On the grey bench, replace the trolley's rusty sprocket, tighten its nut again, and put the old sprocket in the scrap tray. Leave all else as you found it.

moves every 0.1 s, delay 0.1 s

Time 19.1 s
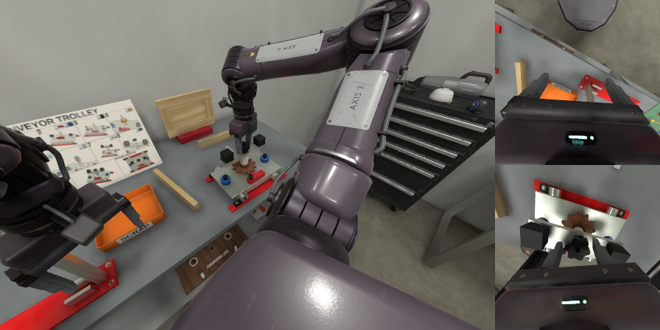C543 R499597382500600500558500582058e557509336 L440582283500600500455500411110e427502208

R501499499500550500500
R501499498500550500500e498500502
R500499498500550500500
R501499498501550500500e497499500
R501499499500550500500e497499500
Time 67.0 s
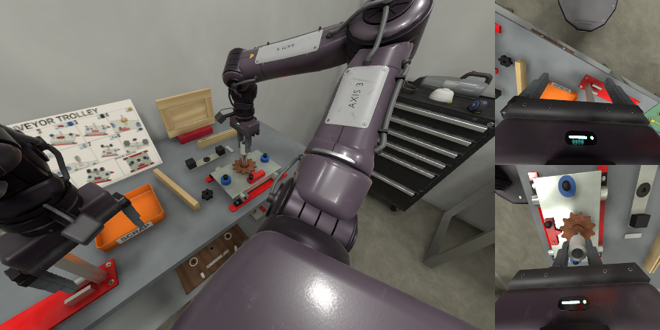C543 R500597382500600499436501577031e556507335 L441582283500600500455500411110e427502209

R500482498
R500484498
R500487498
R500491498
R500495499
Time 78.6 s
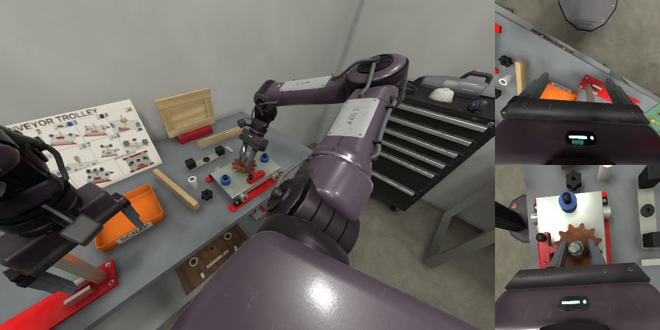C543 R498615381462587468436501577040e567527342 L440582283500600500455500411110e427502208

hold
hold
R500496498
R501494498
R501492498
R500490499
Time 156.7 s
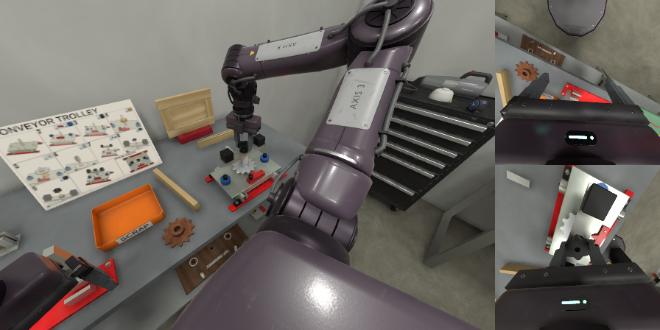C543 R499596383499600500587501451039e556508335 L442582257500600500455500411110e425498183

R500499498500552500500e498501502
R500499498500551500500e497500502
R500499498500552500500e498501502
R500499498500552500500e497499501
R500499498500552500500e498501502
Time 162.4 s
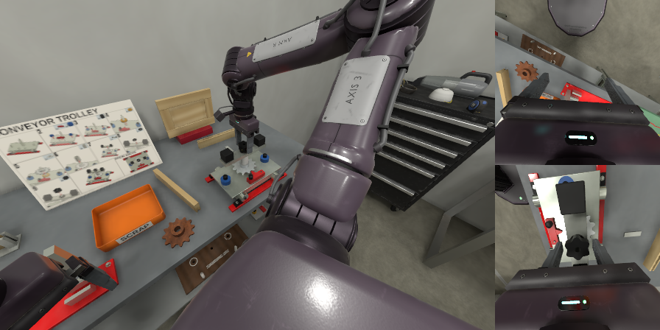C543 R499596382501600499437501578052e552503332 L442582257500600500455500411110e425498183

R500499499501500500460
hold
hold
hold
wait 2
R500499498500512500500
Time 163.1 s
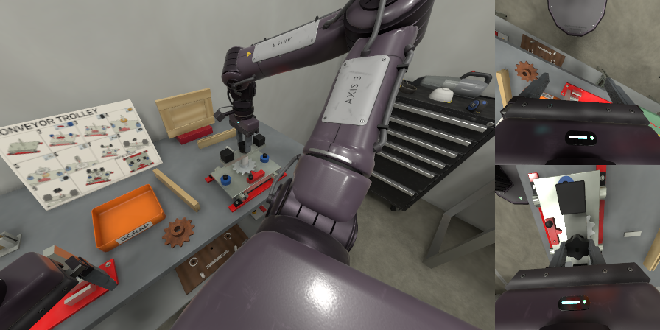C543 R499596382501600500437501578039e552503332 L442582257500600500455500411110e425498183

R500499498500525500500
R500499498501537500500
R500499498501547500500
R500499498500551500500
R500500498501552500500e503507505
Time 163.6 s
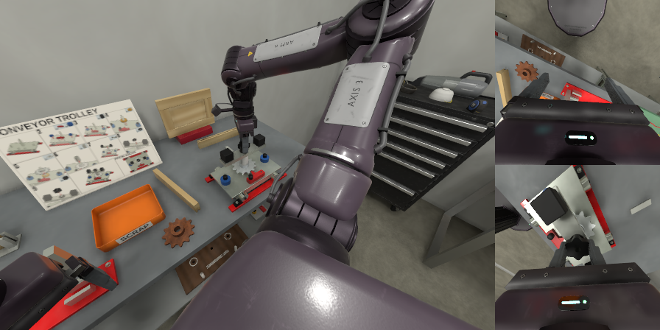C543 R499596382501600499487501599039e555506335 L442582257500600500455500411110e425498183

R500499498501552500500
R500499498500552500500e499500501
R500500498500552500500
R500500498501552500500e497499500
R500500498500552500500
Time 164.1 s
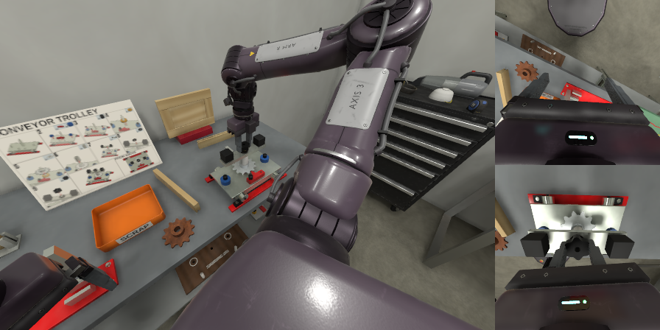C543 R499596383500600499577501564039e557509336 L442582257500600500455500411110e425498183

R500500498500552500500e497498500
R500500498500552500500
R500500498500552499500e498501502
R500499498500552500500e498500501
R501499498500552500500e497499501
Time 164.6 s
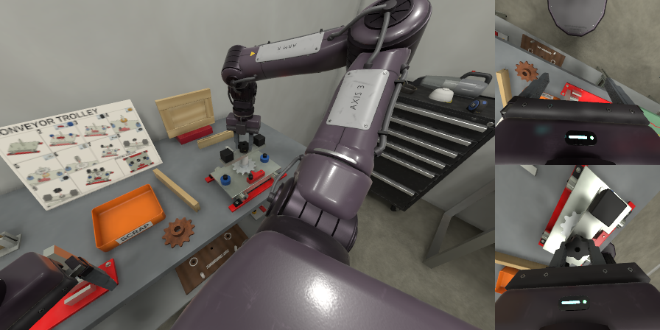C543 R499596383499600500595501470039e557509336 L442582257500600500455500411110e425498183

R501499498500552500500e498500502
R501499498500553500500e497500502
R501499498499553500500e497501502
R500499498500552500500e497500502
R500499498500552500500e497501502
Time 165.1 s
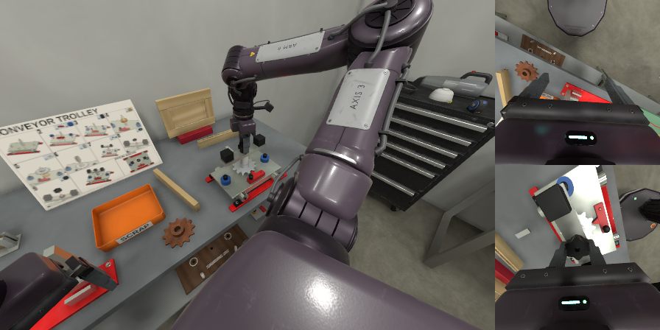C543 R500596383499600501525501403039e557509336 L442582257500600500455500411110e425498183

R500500498499552500500e497500502
R500500498499552500500e497500502
R500499498500552500500e498499501
R500499498500552500500e499501502
R500499498500550501500
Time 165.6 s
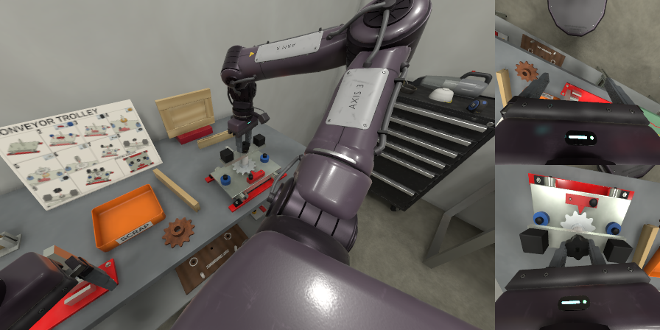C543 R499597382500600501431501427039e556508336 L442582257500600500455500411110e425498183

R500499497500541501500e501505504
R500499497500529500500e496496499
R500499497500515500500
R500499497500505501500
hold
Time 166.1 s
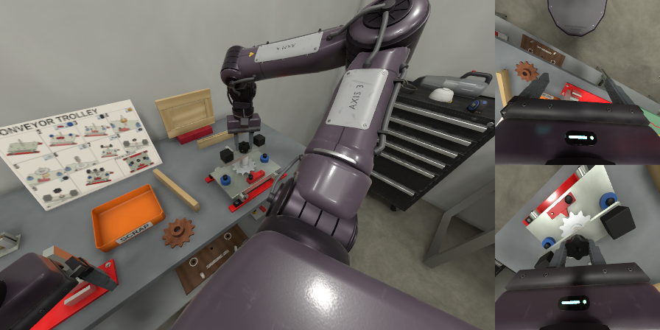C543 R499597382501600501401501485039e556509336 L442582257500600500455500411110e425498183

hold
R500499497500499500518
hold
hold
hold
R501499499
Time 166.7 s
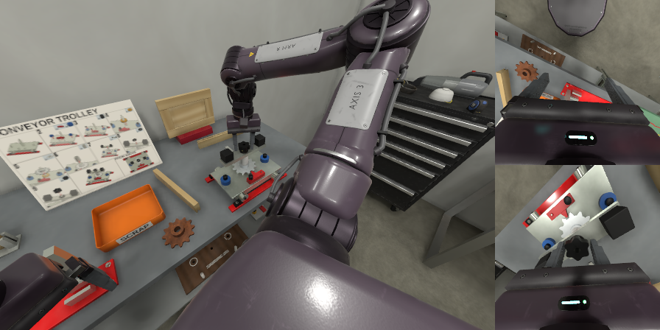C543 R499597382501600500401501485056e557509336 L442582257500600500455500411110e425498183

hold
R501500499500498501500
R501500499500485500500e496495497
R501499499500470500500
R500498498500459500500
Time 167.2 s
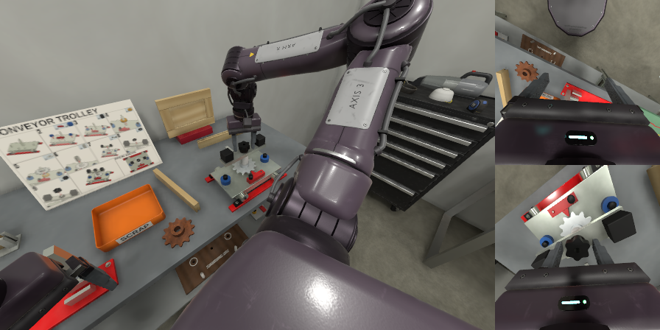C543 R499597382500600500405501469057e556508335 L442582257500600500455500411110e425498183

R500498498500453500500
R501499498500450500500e496496499
R501499499500450500500
R501499499500450500500e499500501
R501499499500449500500
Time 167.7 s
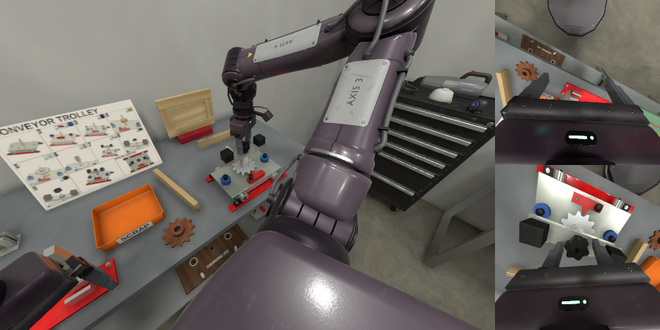C543 R500597382500600500467500406057e554504333 L442582257500600500455500411110e425498183

R500499499500449501500e499501502
R500499498500450500500e500501502
R500499498501450500500e499502502
R501499498501450500500e500503502
R501499499500450500500e499501502
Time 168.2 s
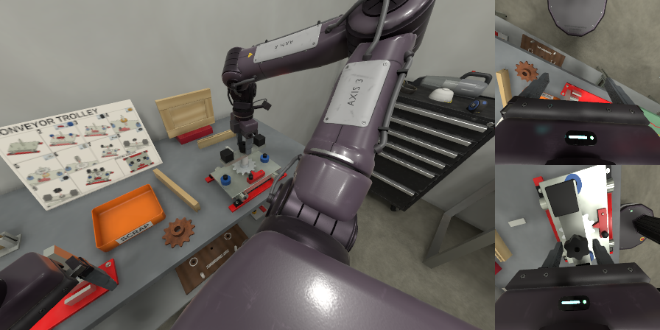C543 R499597382500600500560500420057e554504333 L442582257500600500455500411110e425498183

R500499499500450500500e498501502
R500499499500450500500e497500501
R500499499500450500500e498500501
R501499498500449500500e498499501
R501499498500449500500e499500502
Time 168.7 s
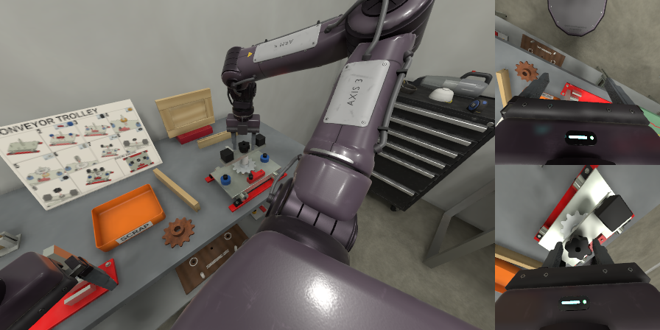C543 R499597383500600499600500505057e554505334 L442582257500600500455500411110e425498183

R501499499500450500500e499500501
R500499499500450501500e499501501
R500499498500450500500e498500500
R501499498500449500500e498500501
R501499499500449500500e498499501
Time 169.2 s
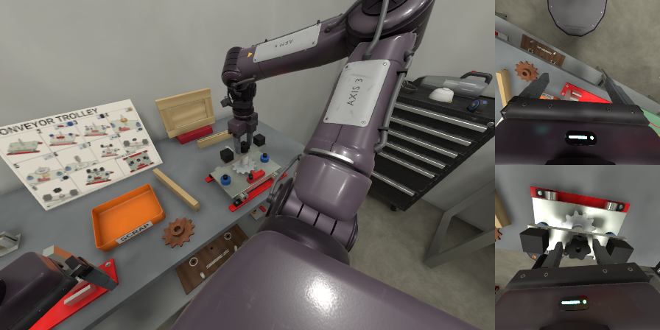C543 R499597382500600499552500586057e554504333 L442582257500600500455500411110e425498183

R501499499500450500500e500502503
R501499499500450500500
R500499499500451501500e499501502
R500499498500456500500e500502502
R500498498500464500500
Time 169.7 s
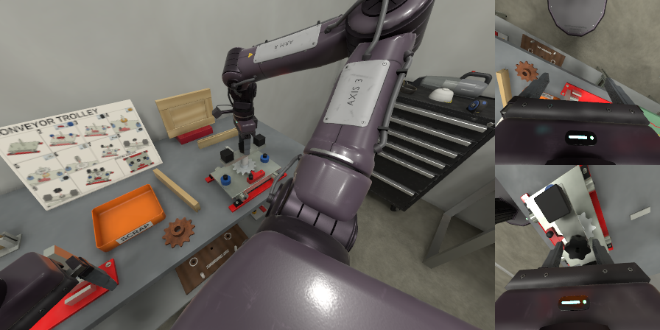C543 R499597382500600500460501592057e554505334 L442582257500600500455500411110e425498183

R501499498500480500500
hold
R500499499500499500500
R500499499500500500460
R501499498500500500460
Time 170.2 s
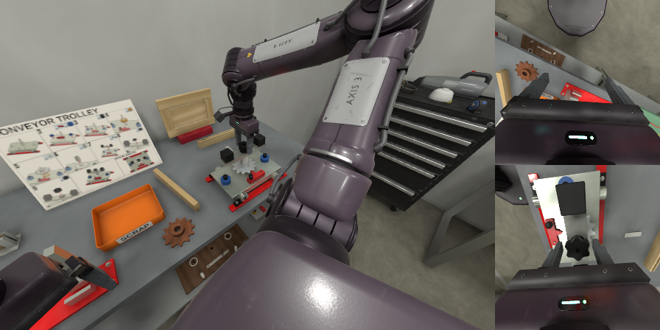C543 R499597382501600500438501578057e553503333 L442582257500600500455500411110e425498183

R501499498500500500460
hold
hold
R500499499501500500460
R501499498501500500490
R501499498500500500490
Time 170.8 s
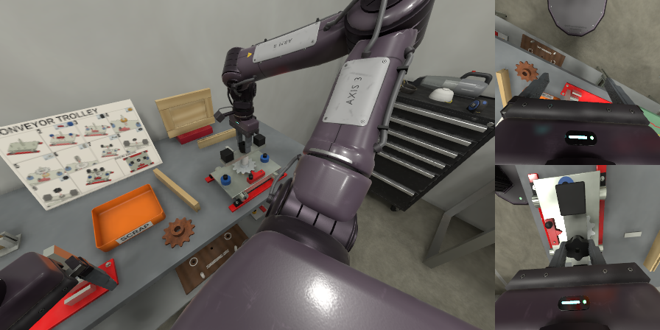C543 R499597382501600500438501578040e553503333 L442582257500600500455500411110e425498183

R501499498500500500490
hold
hold
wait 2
R501499498500512500500
R501499499500525500500
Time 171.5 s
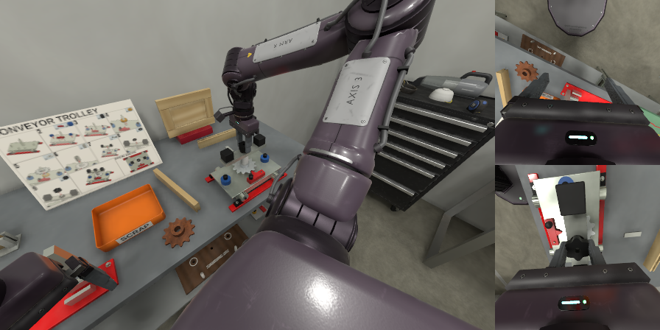C543 R499597382501600500440501580039e553503333 L442582257500600500455500411110e425498183

R501499498500537500500
R501499498501547500500
R501499498500551500500
R501499498500552500500e501505505
R501499498500552500500
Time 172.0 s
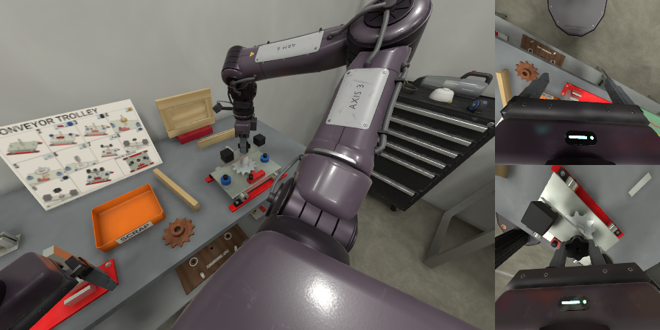C543 R499597382500600499517501599039e557509336 L442582257500600500455500411110e425498183

R501499498500552500500e497500501
R501499498500552500500
R501499498500552500500e497499501
R501499497500552500500e497499501
R501499497500552500500e496498501
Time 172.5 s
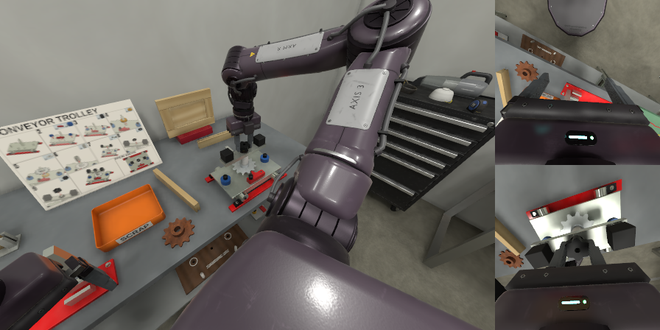C543 R499597383499600500592501539039e557509336 L442582257500600500455500411110e425498183

R500499497500552500500
R500499497500552500500e496499502
R500499497500552500500
R500499497500552500500e496499501
R500499497500552500500e496499501
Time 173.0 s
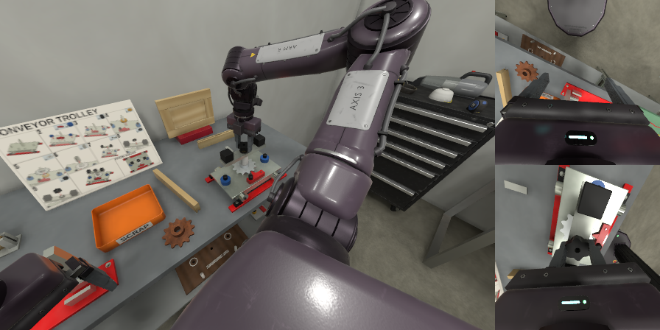C543 R499597383499600500582501443039e557510336 L442582257500600500455500411110e425498183

R500499497500552500500e496499501
R500499498500552500500e497501503
R499499498500552500500e496499501
R499499498500552500500e497501502
R499499498500552500500e497500501
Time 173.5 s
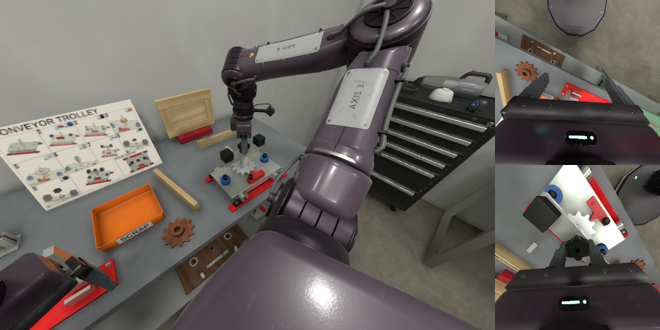C543 R499597383500600501495501400039e556508336 L442582257500600500455500411110e425498183

R499499498500552500500e498501503
R499499498500552500500e498500502
R499499498500552500500e499502502
R499499498500550501500e501506504
R500499498500541501500e499501502
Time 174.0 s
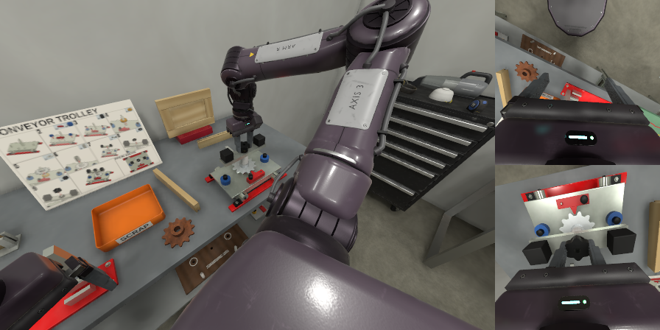C543 R499597382501600501413501450039e556509336 L442582257500600500455500411110e425498183

R500499499500529500500e497497500
R500499499500516500500
hold
hold
R500499499500500501518
hold
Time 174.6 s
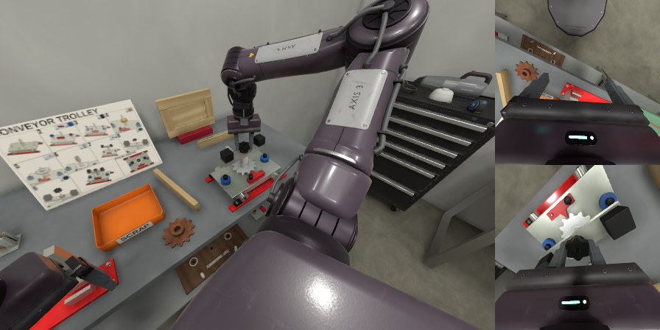C543 R499597382501600500401501486039e556509337 L442582257500600500455500411110e425498183

hold
hold
R501499498
hold
R501499498500497500500
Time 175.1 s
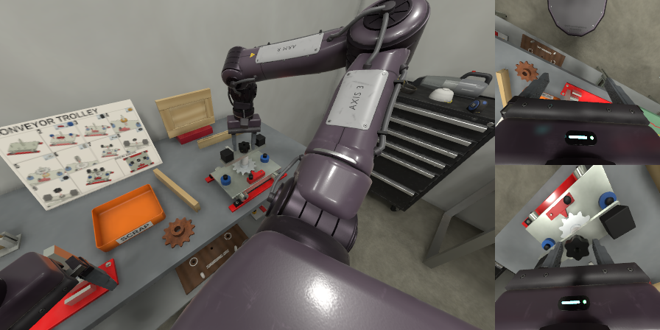C543 R499597382500600500401500486057e557509336 L442582257500600500455500411110e425498183

R500499498500485500500
R500499499500470500500
R501499499500459500500e491488494
R501499499501453500500
R500498498501450500500e496496498
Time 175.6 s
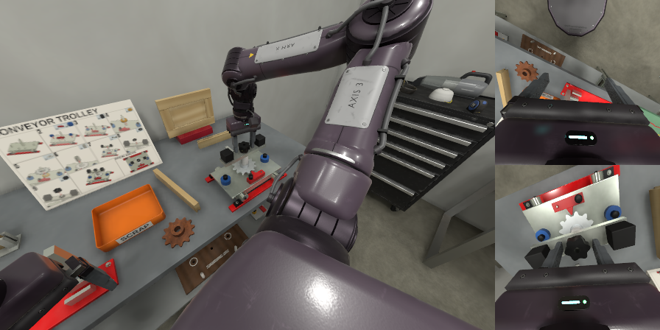C543 R500597382500600500415500447057e555506335 L442582257500600500455500411110e425498183

R500499498500450500500
R501499499500450500500e498501502
R501499499500449500500
R501499499500449500500e499501502
R501499498500450500500e500502502
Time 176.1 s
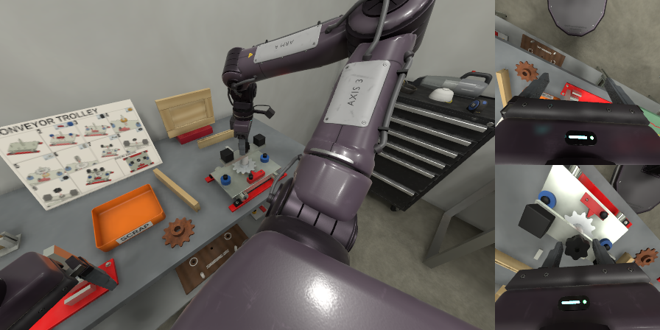C543 R499597382500600500496500400057e554504333 L442582257500600500455500411110e425498183

R500498498500450500500e500502502
R501499498501450500500
R500499499500450500500e499501502
R500499498500449500500
R500500499500449500500e499501502
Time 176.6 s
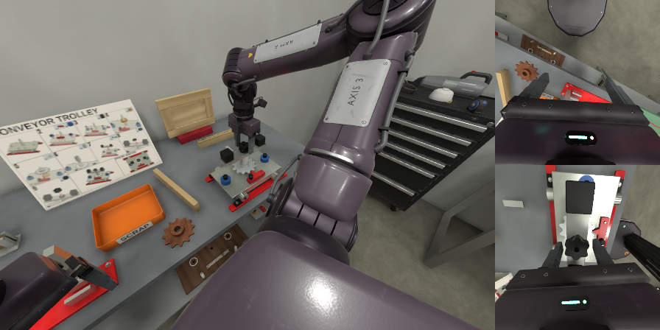C543 R499597383500600500580500441057e554505334 L442582257500600500455500411110e425498183

R501499499500450500500e499501502
R500498499500450501500e500501502
R501499499500450500500e498499500
R501499498501450500500e498500501
R501499498500449500500e498500501
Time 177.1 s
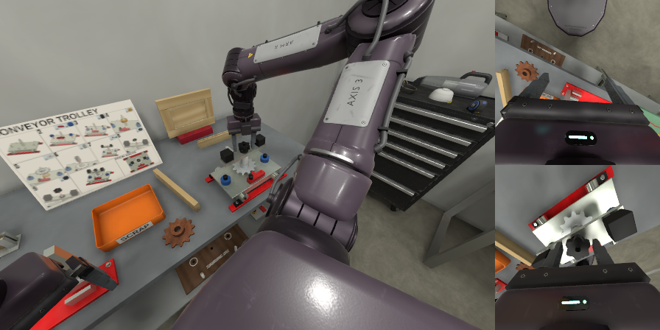C543 R499597383500600499594500534057e554504333 L442582257500600500455500411110e425498183

R500499499500449500500e498501502
R500499499500450500500e500503503
R500498499500450500500e499501502
R501499499500450500500e499500501
R501499499500450500500e498499500
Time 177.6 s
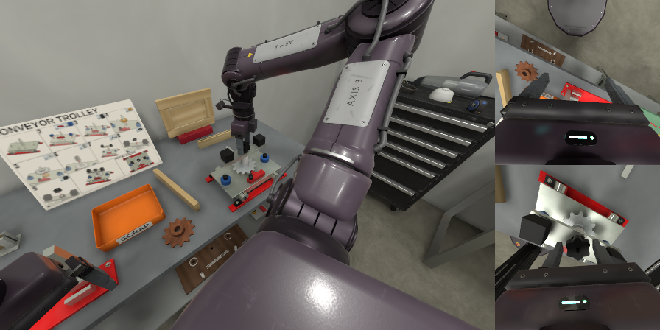C543 R499597382501600500525500597057e554505334 L442582257500600500455500411110e425498183

R501499498500450500500e498500501
R501499498500456500500e499501502
R500499498500464500500
R501499499500480500500
R501499499500494500500
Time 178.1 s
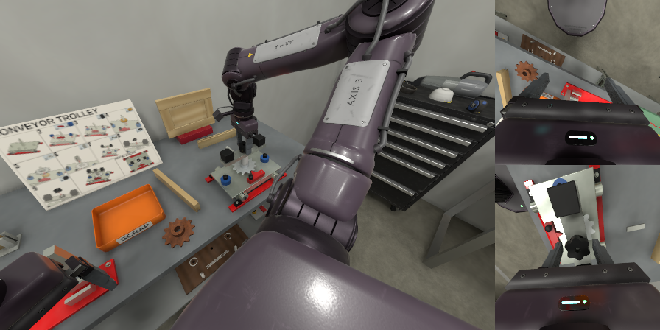C543 R499597382501600500442500582057e554504333 L442582257500600500455500411110e425498183

hold
R500498498500500500460
R500498498500500500460
R500499498500500500460
hold
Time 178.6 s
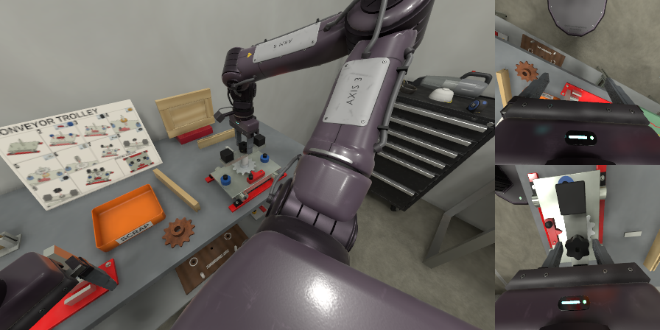C543 R499597382501600500438501578057e553504333 L442582257500600500455500411110e425498183

hold
R501499499500500500460
R501499499500500500490
R501499499500500500490
R501499499500500500490
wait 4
R501499498500510500500
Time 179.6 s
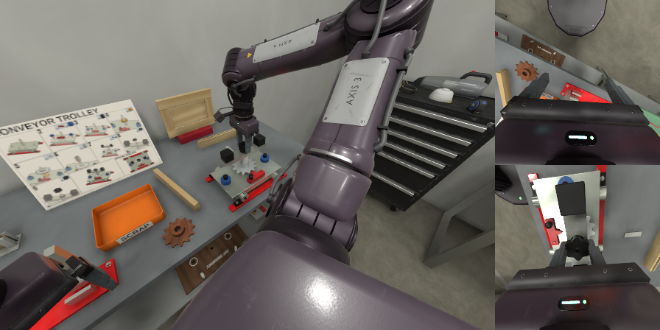C543 R499597382501600500438501578040e553504333 L442582257500600500455500411110e425498183

R501499498500522500500
R501499498500534500500
R501499498500542500500
R501500498500546500500
R501500498500547500500e502507505
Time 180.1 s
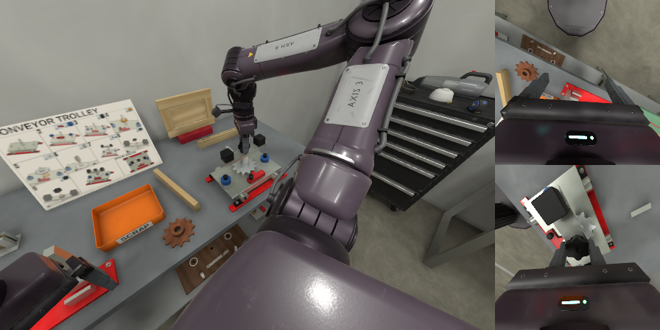C543 R499597382501600499481501598040e556507335 L442582257500600500455500411110e425498183

R501500498500546500500e500503502
R501500498500547500500e500503503
R502500498500547500500e499500501
R502500498500547500500e498499501
R501500497500547500500e498498500
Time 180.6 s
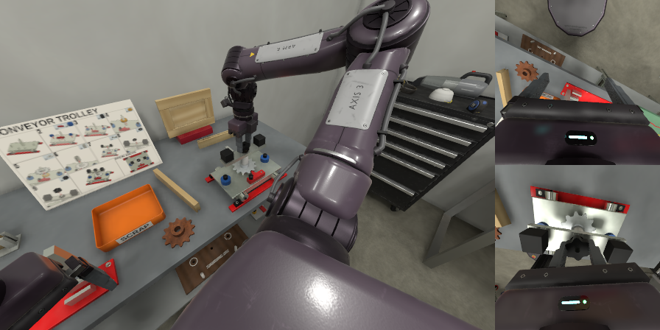C543 R499597383500600499566501575040e557509336 L442582257500600500455500411110e425498183

R501500497500546500500
R501500497500546500500e498500501
R501499497500547500500
R501499497500547500500e498500501
R501499497500547500500e496498500
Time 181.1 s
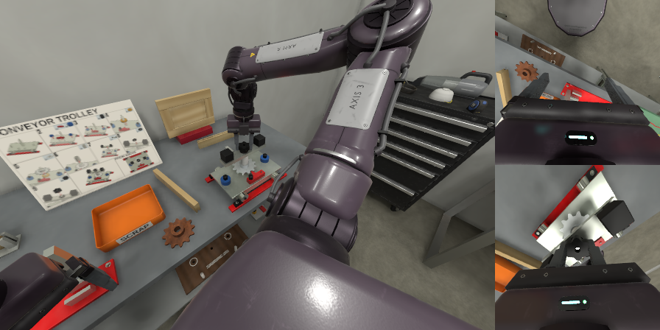C543 R499597383499600500600501495040e557509336 L442582257500600500455500411110e425498183

R501499497500546500500
R500499497500545500500e497500502
R500499497500539500500
R500500497500530500500
R500500498500522500500e496499501
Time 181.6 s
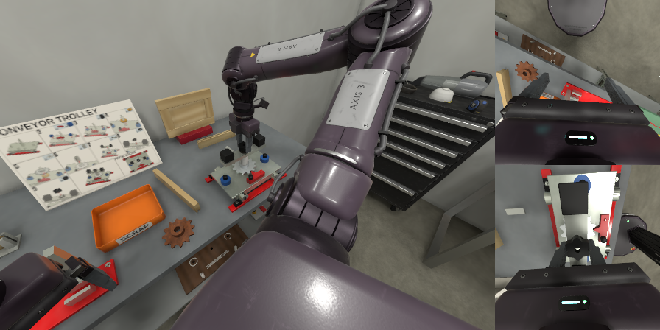C543 R500597383499600500561501421040e557509336 L442582257500600500455500411110e425498183

R500500498500516500500e492493498
R500500498500508500500
hold
hold
R500500498500507500500
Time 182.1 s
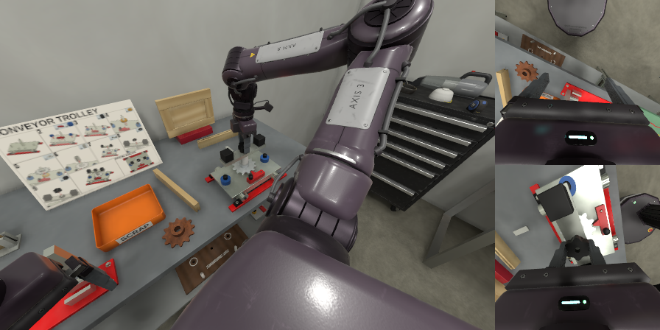C543 R500597383499600501540501408040e556508336 L442582257500600500455500411110e425498183

R500500497500514500500
R500500498500516500500
R500500498500516500500
R500500498500510500500
hold
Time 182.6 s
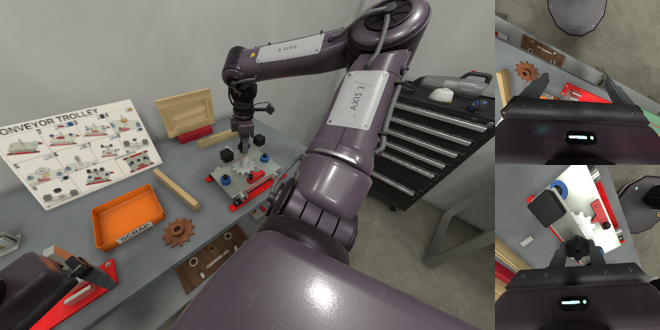C543 R500597383499600501517501401040e557510337 L442582257500600500455500411110e425498183

hold
R500500498500507500500e494495499
R500500498500514500500e492492497
R500500498500516500500
R500500498499515500500
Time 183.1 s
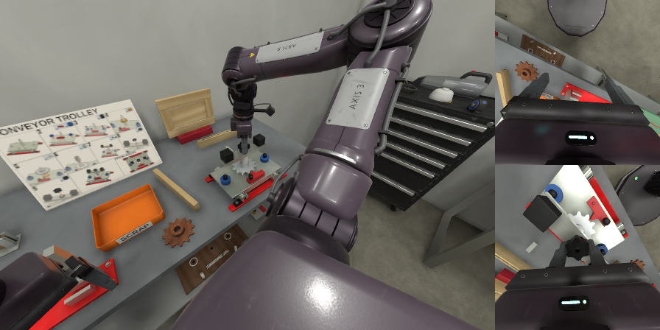C543 R500597383500600501503501400040e556508336 L442582257500600500455500411110e425498183

R500500499499509500500
hold
hold
hold
R500500499500508500500
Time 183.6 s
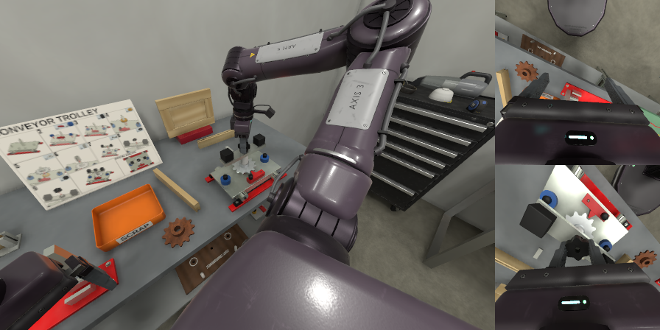C543 R500597383500600501489501401040e557509336 L442582257500600500455500411110e425498183

R500500498500515500500
R500500499500516500500
R499500499499515500500e496498501
R499500499500510500500
hold
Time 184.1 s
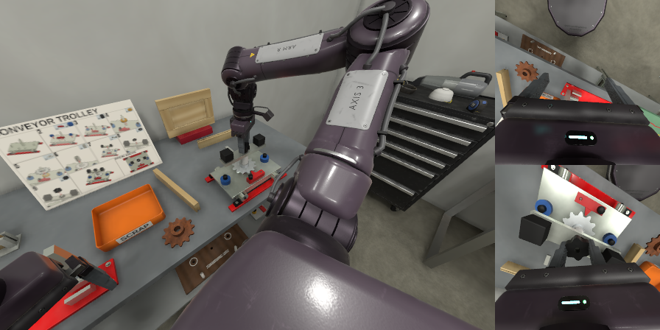C543 R499597383500600501465501406040e557510337 L442582257500600500455500411110e425498183

hold
R500500499500507500500
R500500499500514500500
R500500499500517500500e497498500
R499500499500517500500e494493498
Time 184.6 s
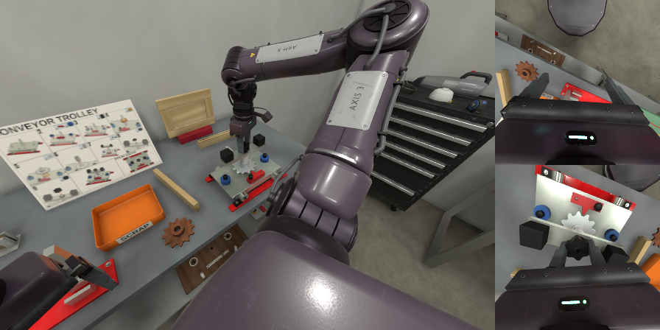C543 R500597383500600501451501413040e557510337 L442582257500600500455500411110e425498183

R499500499500510500500
R499500499500504500500
hold
hold
R500500499500505500500
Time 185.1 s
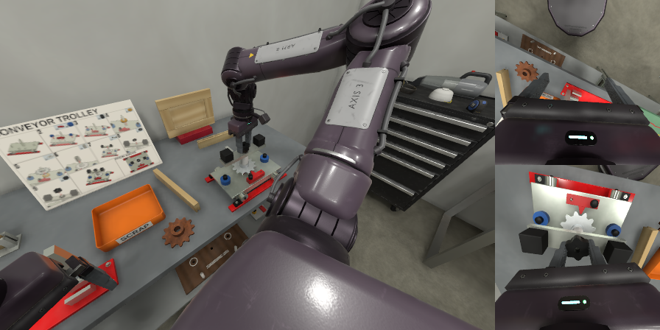C543 R499597383500600501441501419040e556508336 L441582257500600500455500411110e425498183

R499500498500509500500
R499500498500510500500
R499500498500510500500
hold
hold
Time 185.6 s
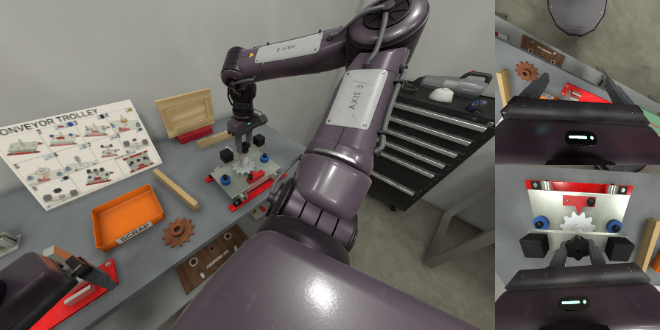C543 R499597382500600501432501427040e556509336 L441582257500600500455500411110e425498183

R499499498500507500500
R499499498500510500500
R499499498500511501500
R499499498500511501500
R499499498500508501500
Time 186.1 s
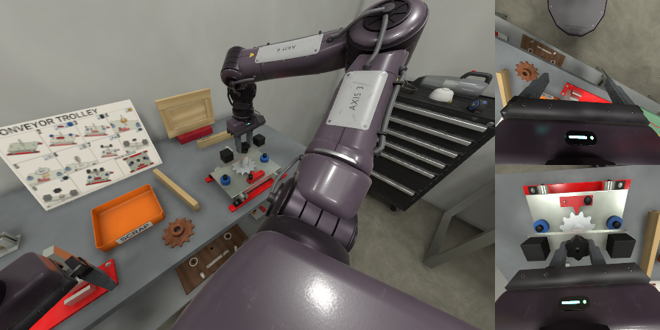C543 R499597382500600501424501435040e557510337 L441582257500600500455500411110e425498183

hold
hold
R499499498500508500500e497498500
R499499498500511500500e496496499
R500500498500512501500e497497499
